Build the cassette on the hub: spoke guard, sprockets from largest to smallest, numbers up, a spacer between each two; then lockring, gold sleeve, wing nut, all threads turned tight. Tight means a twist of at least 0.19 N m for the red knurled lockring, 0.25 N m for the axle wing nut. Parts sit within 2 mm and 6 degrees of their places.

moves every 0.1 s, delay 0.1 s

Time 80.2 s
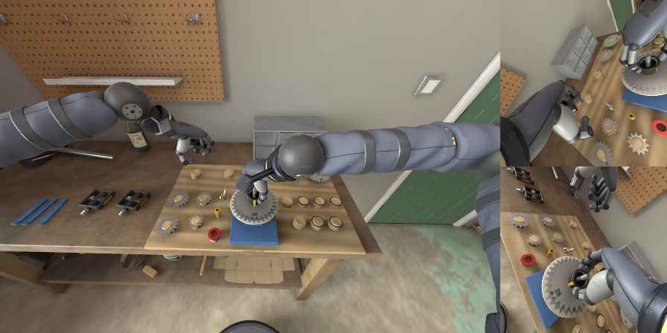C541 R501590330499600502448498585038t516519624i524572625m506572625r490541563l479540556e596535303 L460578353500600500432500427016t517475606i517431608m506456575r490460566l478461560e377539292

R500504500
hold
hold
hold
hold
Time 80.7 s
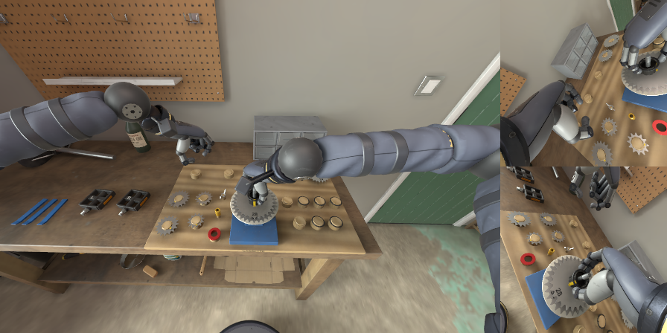C541 R502591331499600502448498585037t516520624i524572625m506572625r490541563l479540556e596536303 L460578353500600500432500427016t517475606i517431608m506456575r490460566l478461560e377539292

hold
R500503500
R500505500
R500507499
R500509499
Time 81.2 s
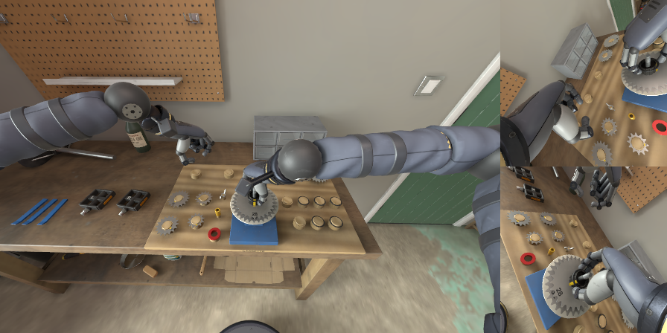C541 R502593331499600502448498585037t516520624i524572625m506572625r490541563l479540556e596537303 L460578353500600500432500427016t517475606i517431608m506456575r490460566l478461560e377539292

R500508500
R500506500t500502500m500499500
R500503499t500501500i500499500
Rt500499500i500501500m500501500
Rt500497500i500502500m500502500
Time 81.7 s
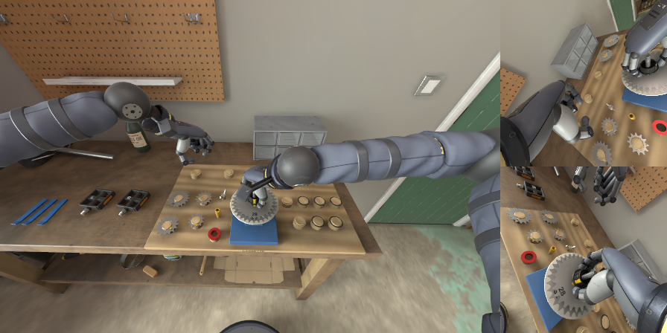C541 R501596331499600502448498585038t516520624i524572625m506572625r490541563l479540556e596539304 L460578353500600500432500427016t517475606i517431608m506456575r490460566l478461560e377539292

Rt500496500i500504500m500504500
Rt500495500i500504500m500504500
Rt500495500i500504500
Rt501495500i500502500
hold
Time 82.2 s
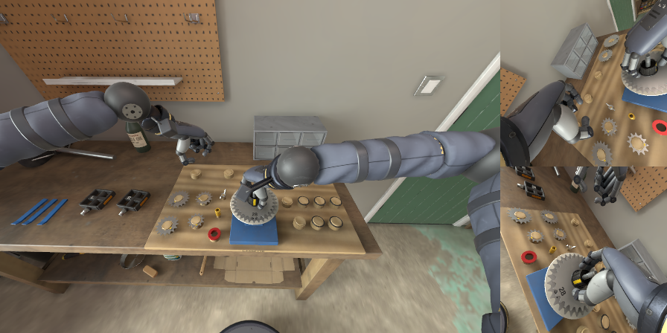C541 R501596330499600502448498585046t515516624i524578625m506577625r490541563l479540556e596539304 L460578353500600500432500427016t517475606i517431608m506456575r490460566l478461560e377539292

Rt501496500
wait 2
Rt500498501
hold
R500500500
R500493500
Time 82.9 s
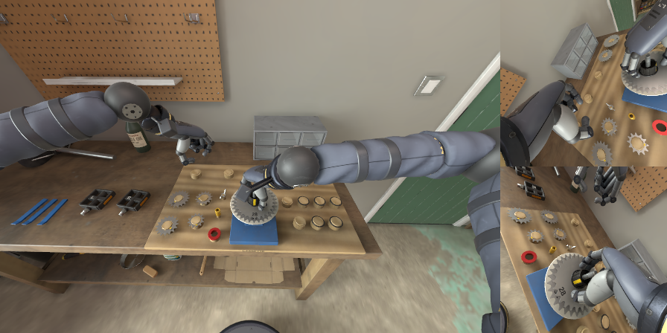C541 R501596330499600502448498585049t516513625i524578625m506577625r490541563l479540556e596539304 L460578353500600500432500427016t517475606i517431608m506456575r490460566l478461560e377539292

R500483500t500499500
R501470500t499502500i500501500m500501500r500500501l500500501
R500463500r500500502l500500502
R500468500m500502500
R500477500m500501500r500500502
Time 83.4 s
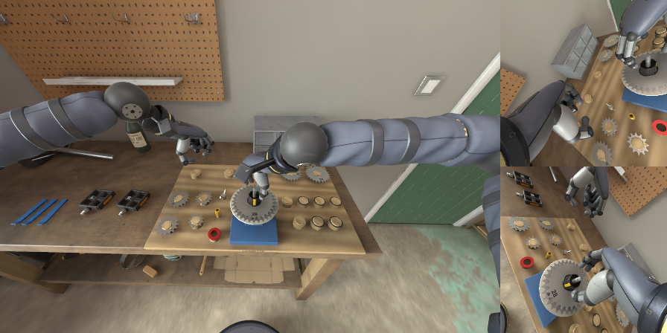C541 R501583331499600502448498585050t515514625i524579625m506578625r490541564l479540558e596533302 L460578353500600500432500427016t517475606i517431608m506456575r490460566l478461560e377539292

R500488500r500499501l500499501
R500496500
hold
Rl500500501
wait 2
Ri500501501m500499500
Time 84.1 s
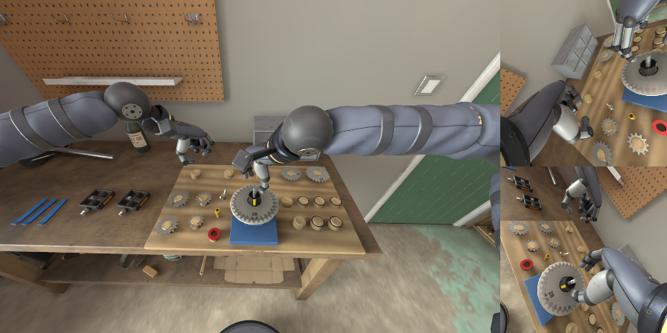C541 R501578331499600502448498585050t515514625i524579625m506579625r490540566l478539560e596530301 L460578353500600500432500427016t517475606i517431608m506456575r490460566l478461560e377539292

Rt500495500i498508501m499491497
Rt500485501i495518501m499474480
Rt500477499i495523498m500468462
Rt500479498i494518497m501477457
Ri495509497m501491474
Rm501497490
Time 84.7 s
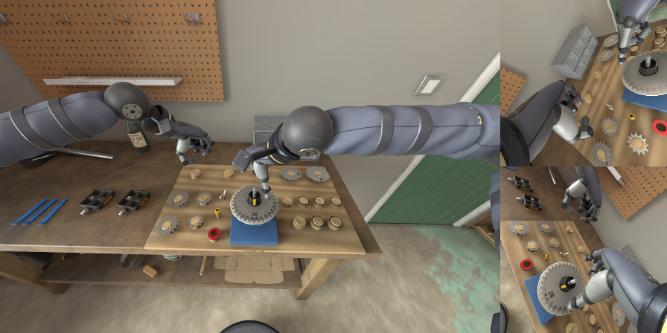C541 R501578330499600502448498585069t515490624i517604624m506544583r490540566l478539560e596530301 L460578353500600500432500427016t517475606i517431608m506456575r490460566l478461560e377539292

Rm500500495
hold
B500500499
Rm500500499 B503500489
B507500472
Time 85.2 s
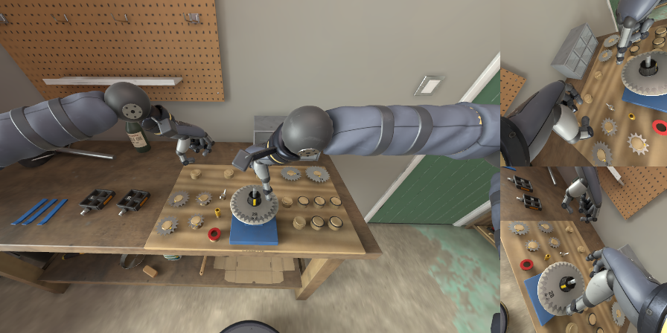C541 R501578331499600502448498585072t515488623i515605624m506544575r490540566l478539560e596530301 L460578353500600500432500427016t517475606i517431608m506456575r490460566l478461560e377539292

B510500458
R504501502 L504501502 B511500456
B509500466
B504500484
R496499497 L496499497
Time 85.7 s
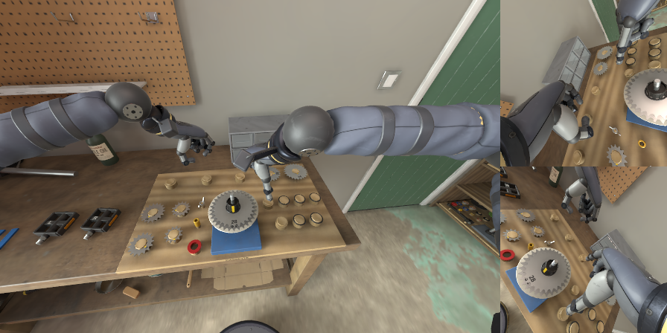C541 R502578330498600501448498585072t515488623i515605624m506544575r490540566l478539560e595530300 L460578353500600499431499427016t517475606i517431608m506456575r490460566l478461560e376539290

hold
hold
hold
hold
hold
